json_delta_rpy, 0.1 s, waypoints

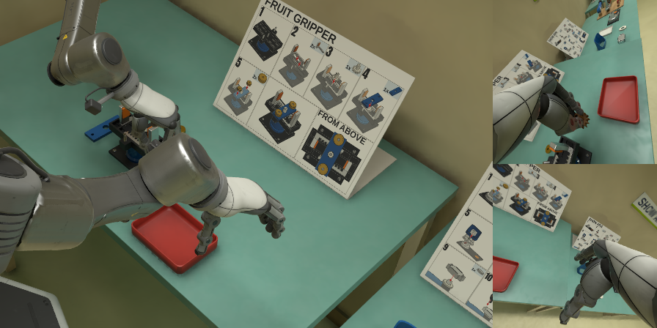R 471 -457 256, 0 0 -100, 100 0 0, 104, tips 9 -10 133, 25 112 135, 7 113 135, -11 113 131. L 471 -128 146, 0 2 -100, -87 49 1, 4, tips 16 -37 134, 26 -56 136, 8 -58 135, -11 -47 60. Base. Camera 93 -1075 1132, 38 60 -70, 89 -45 9

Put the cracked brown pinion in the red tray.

{"right": {"position": {"x": -0.3, "y": -0.1, "z": 0.1}, "rotation": {"roll": 0.0, "pitch": -0.1, "yaw": 0.0}}, "left": {"position": {"x": -1.7, "y": -43.5, "z": -26.0}, "rotation": {"roll": -1.0, "pitch": 0.1, "yaw": -16.5}, "grip": 0.00, "thumb": {"thumb_x": 0.0, "thumb_y": -15.0, "thumb_z": -5.0}, "index": {"index_x": -1.6, "index_y": 7.5, "index_z": -3.0}, "middle": {"middle_x": -1.0, "middle_y": 8.6, "middle_z": -4.1}, "ring": {"ring_x": 0.0, "ring_y": -0.1, "ring_z": 0.0}}, "base": {"forward": 0.0, "left": -0.3, "turn_left": 0.0}}
